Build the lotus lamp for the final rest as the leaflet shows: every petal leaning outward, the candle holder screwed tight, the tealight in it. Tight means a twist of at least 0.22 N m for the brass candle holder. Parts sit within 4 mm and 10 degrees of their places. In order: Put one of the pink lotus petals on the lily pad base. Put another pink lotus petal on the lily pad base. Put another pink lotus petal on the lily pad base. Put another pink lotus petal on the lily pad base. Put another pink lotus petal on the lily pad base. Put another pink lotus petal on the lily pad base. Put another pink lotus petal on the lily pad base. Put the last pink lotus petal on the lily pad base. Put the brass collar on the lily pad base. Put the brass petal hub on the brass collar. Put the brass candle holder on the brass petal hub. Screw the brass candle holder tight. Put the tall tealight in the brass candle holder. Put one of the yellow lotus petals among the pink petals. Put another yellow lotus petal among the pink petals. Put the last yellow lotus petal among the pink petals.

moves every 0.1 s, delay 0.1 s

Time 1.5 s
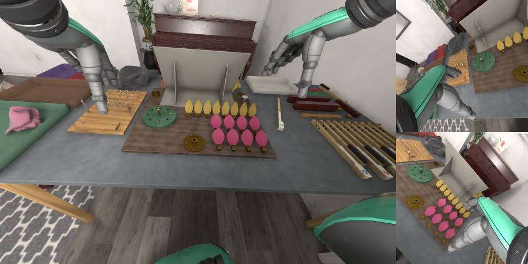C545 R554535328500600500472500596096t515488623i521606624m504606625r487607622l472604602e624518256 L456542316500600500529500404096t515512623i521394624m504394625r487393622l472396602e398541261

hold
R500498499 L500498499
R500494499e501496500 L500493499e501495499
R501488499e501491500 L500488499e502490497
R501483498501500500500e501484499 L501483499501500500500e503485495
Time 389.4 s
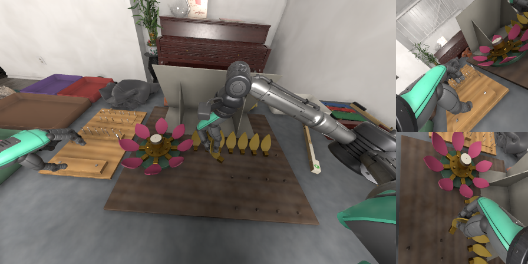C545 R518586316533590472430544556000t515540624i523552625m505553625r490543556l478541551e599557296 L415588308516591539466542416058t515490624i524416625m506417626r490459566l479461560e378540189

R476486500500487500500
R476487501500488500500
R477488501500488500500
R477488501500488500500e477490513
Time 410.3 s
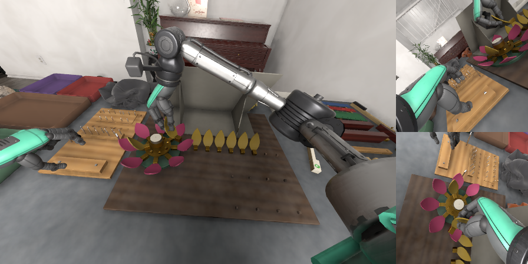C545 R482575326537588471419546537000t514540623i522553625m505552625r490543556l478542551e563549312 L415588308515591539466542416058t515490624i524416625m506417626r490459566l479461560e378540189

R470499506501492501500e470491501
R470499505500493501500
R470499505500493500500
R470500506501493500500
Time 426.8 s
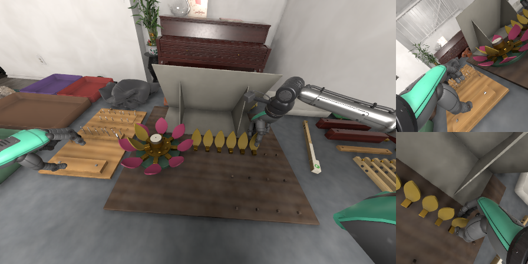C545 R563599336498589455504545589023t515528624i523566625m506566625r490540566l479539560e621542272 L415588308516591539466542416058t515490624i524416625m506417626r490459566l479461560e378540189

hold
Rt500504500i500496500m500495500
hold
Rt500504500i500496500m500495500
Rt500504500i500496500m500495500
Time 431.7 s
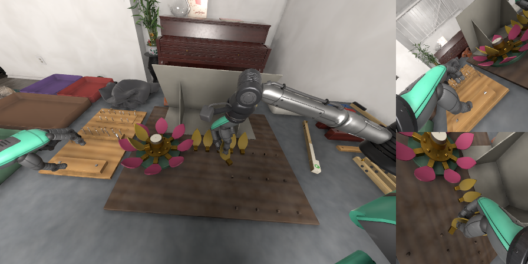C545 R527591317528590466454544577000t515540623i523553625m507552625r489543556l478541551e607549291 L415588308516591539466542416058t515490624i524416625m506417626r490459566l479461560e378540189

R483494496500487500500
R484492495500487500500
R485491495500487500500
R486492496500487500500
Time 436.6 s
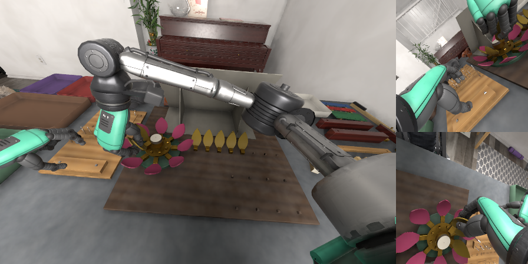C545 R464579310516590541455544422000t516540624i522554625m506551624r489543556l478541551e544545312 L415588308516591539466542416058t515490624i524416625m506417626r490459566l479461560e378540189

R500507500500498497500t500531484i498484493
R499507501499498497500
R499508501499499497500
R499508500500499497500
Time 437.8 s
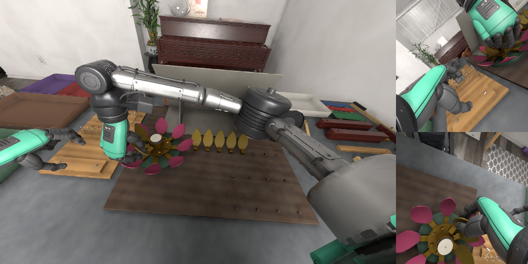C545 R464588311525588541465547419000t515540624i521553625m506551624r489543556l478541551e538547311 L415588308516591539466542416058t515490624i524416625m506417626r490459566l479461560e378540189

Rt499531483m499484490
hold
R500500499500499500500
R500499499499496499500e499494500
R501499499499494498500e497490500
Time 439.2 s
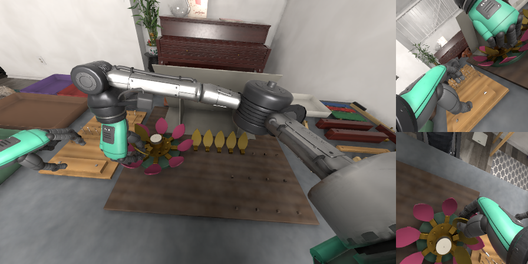C545 R464588311524588541474547416000t514540623i521553625m505551625r489543556l478541551e537543311 L415588308516591539466542416058t515490624i524416625m506417626r490459566l479461560e378540189

hold
R501501500
R501501500
R501502499
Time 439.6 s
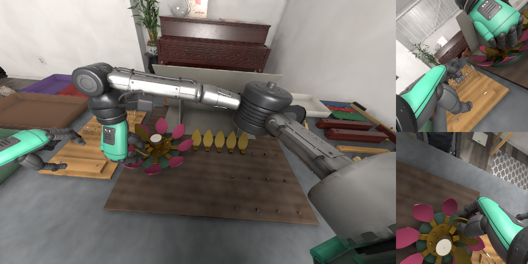C545 R464588311524588541474547416000t514540623i521553625m505551625r489543556l478541551e537544311 L415588308516591539466542416058t515490624i524416625m506417626r490459566l479461560e378540189

hold
R500500500
hold
hold
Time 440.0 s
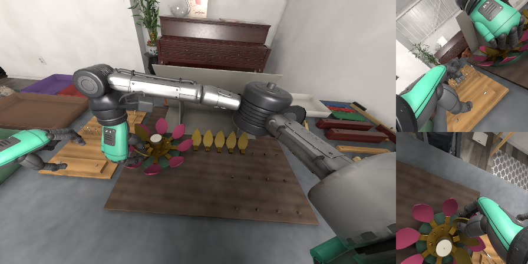C545 R464589311524588541474547416000t514540623i521553625m505551625r489543556l478541551e537544311 L415588308516591539466542416058t515490624i524416625m506417626r490459566l479461560e378540189

R500501500
R500502500t498530484m499483490
R500502500
R500503500
R500503499
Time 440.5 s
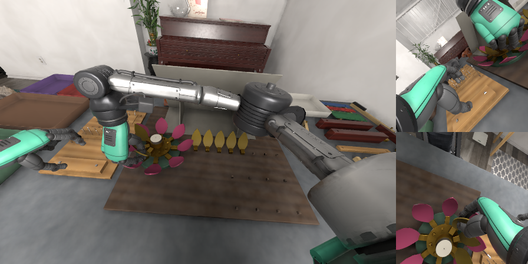C545 R464590311524588542474547416000t514540623i521553625m506552625r489543556l478541551e537544311 L415588308516591539466542416058t515490624i524416625m506417626r490459566l479461560e378540189

R500503499
Rm498482489
hold
hold
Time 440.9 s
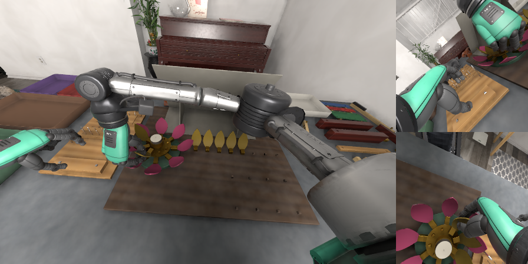C545 R464591311524588542474547416000t513540623i521553625m506552625r489543556l478541551e537545311 L415588308516591539466542416058t515490624i524416625m506417626r490459566l479461560e378540189

Rt499516494i500492497m500490495
R500499500t501500500i500499500m501500500
Rt500499500i500501500m500501500
Rt499499500i499502500m500502500
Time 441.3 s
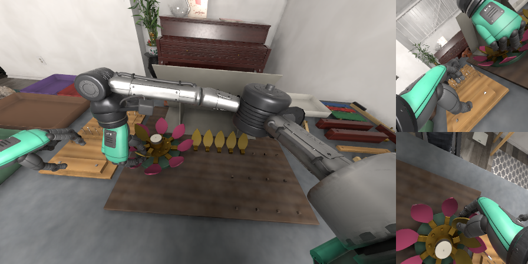C545 R464591311524588542474547416000t514538624i522554625m507553626r489543556l478541551e537545311 L415588308516591539466542416058t515490624i524416625m506417626r490459566l479461560e378540189

Rt499499499m500502499
Rt499498499i499502499m500502499
Rt500491500i501509500m500510500r500498503l500500502
Rt501491501i502509500m500511500r500499503l500499503
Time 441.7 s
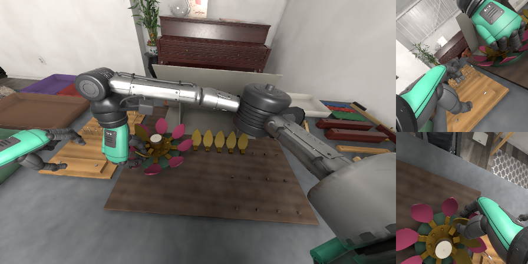C545 R464591311524588541474547416005t514536623i521556625m507556625r489543556l478541551e537545311 L415588308516591539466542416058t515490624i524416625m506417626r490459566l479461560e378540189

Rt501494501r500498506l501498506
Ri502503500r500500504l500499504
R500497499499501502500r500500504l500500503
R500495499498502504500r500500502l500500502
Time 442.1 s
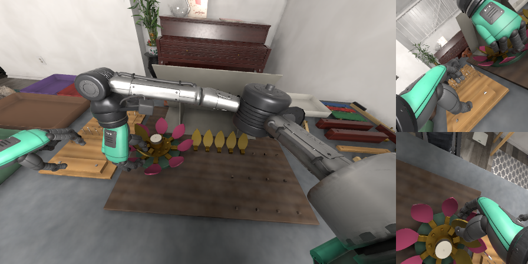C545 R464590310523588541473546416022t514528624i523565625m507566625r490541563l478540557e538545311 L415588308516591539466542416058t515490624i524416625m506417626r490459566l479461560e378540189

R500492498496504506500r500500502
R500489497494506509500r500500502l501500502
R500485497493505509500
R500483498491503508500r500499501l500500501
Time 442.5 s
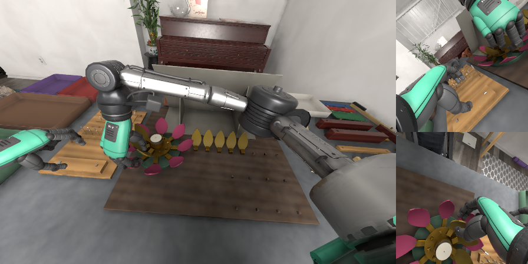C545 R463586309515593532462536415022t514528624i524565625m507566625r490541565l479540559e543546312 L415588308516591539466542416058t515490624i524416625m506417626r490459566l479461560e378540189

R499481498491502505500l500499501
R499481498493501503500
R498484498495500502500
R499488498
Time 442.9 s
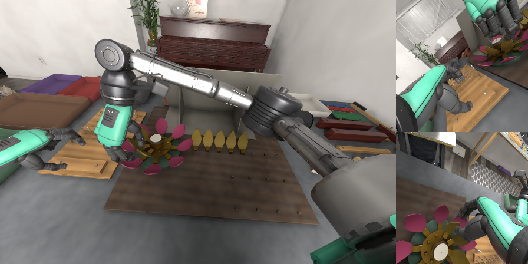C545 R463579308510597522459525412022t514528624i524565625m507566625r490540566l479539560e544546312 L415588308516591539466542416058t515490624i524416625m506417626r490459566l479461560e378540189

R500493499
hold
R500500500
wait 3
R503497500500504500500t501499500i500501500
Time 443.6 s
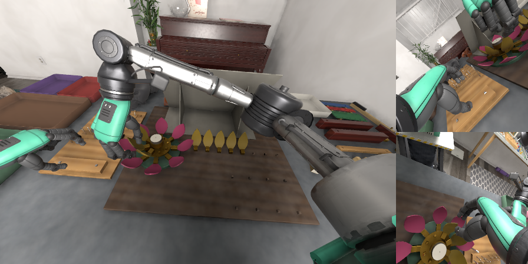C545 R462577308510597521459523412022t514528624i524565625m507566625r490540566l479539560e544546312 L415588308516591539466542416058t515490624i524416625m506417626r490459566l479461560e378540189

R507495500500508500500e512496502
R511493501500513501500
R514492501500517501500
R515493502500519500500
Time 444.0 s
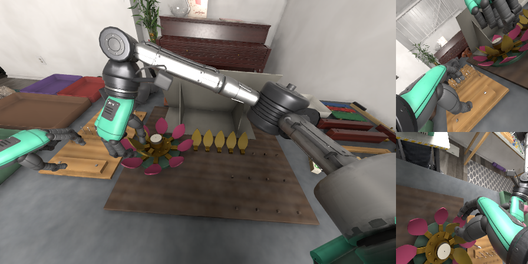C545 R465575308512597520449523417023t515527624i524566625m507566625r490540566l479539560e548545313 L415588308516591539466542416058t515490624i524416625m506417626r490459566l479461560e378540189

R516495503500518500500
R516497503499518500500
R517499504499518500500
R518500505500518500500
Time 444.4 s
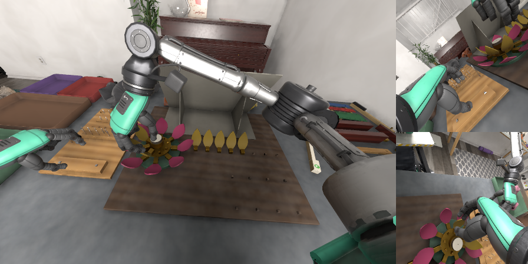C545 R473573309517597515426523437024t515527624i524566625m507566625r490540566l479539560e561545313 L415588308516591539466542416058t515490624i524416625m506417626r490459566l479461560e378540189

R518501505500519500500
R517501505500519500500e525497497
R517500505500518499500e524496496
R517500505500518499500e522498495
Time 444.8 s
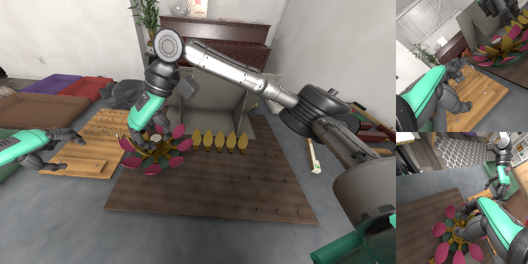C545 R481573311521597510411523460024t515527624i524566625m507566625r490540566l479539560e572544311 L415588308516591539466542416058t515490624i524416625m506417626r490459566l479461560e378540189

R517500505500518500500e522498494
R518501504500518500500
R518500504500518500500
R518500505500518500500
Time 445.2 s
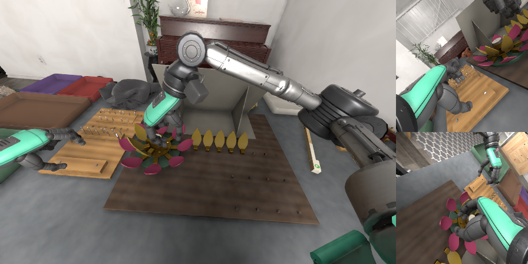C545 R488573312523597505404523483024t515527624i524566625m507566625r490540566l479539560e579544309 L415588308516591539466542416058t515490624i524416625m506417626r490459566l479461560e378540189

R518501505500518500500
R518501504500518500500
R518501505500518500500
R518501505500519500500
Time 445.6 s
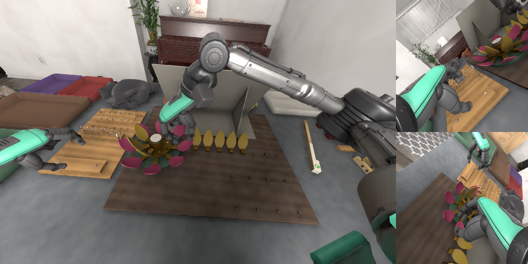C545 R496574314522597497403523513024t515527624i524566625m507566625r490540566l479539560e591543304 L415588308516591539466542416058t515490624i524416625m506417626r490459566l479461560e378540189

R517501505500519500500
R518501506500518499500
R519501507500518499500
R519501507500518500500
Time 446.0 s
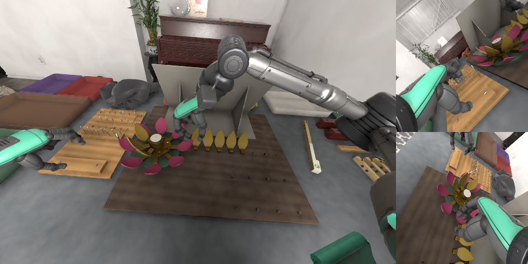C545 R503574316521597492410523536024t515527624i524566625m507566625r490540566l479539560e596543301 L415588308516591539466542416058t515490624i524416625m506417626r490459566l479461560e378540189

R519501508500518500500
R520502508500518500500e515495488
R520503508500518500500e514495488
R519502509500518500500e512497489
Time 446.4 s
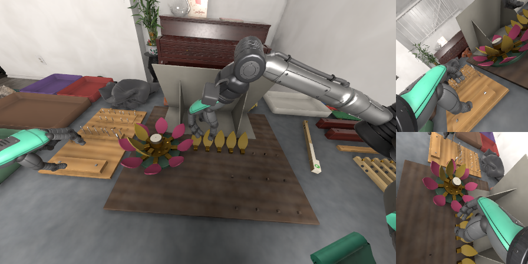C545 R513575320517597486425523562024t515527624i524566625m507566625r490540566l479539560e605541294 L415588308516591539466542416058t515490624i524416625m506417626r490459566l479461560e378540189

R519502509500518499500e511498489
R520503508500518499500
R520503508500519500500
R520504508500519500500
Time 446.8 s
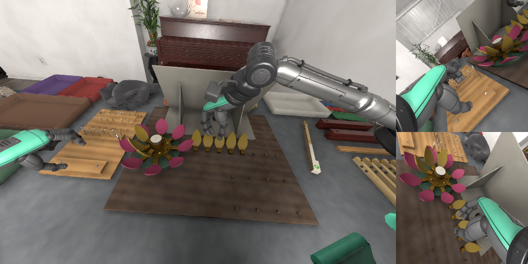C545 R520577323514597482442523578024t515527624i524566625m507566625r490540566l479539560e608541290 L414588309516591540466542416058t515490624i524416625m506417626r490459566l479461560e378540189

R520503509500518500500
R520503510500518500500
R520502509500518500500
R522501508500518499500
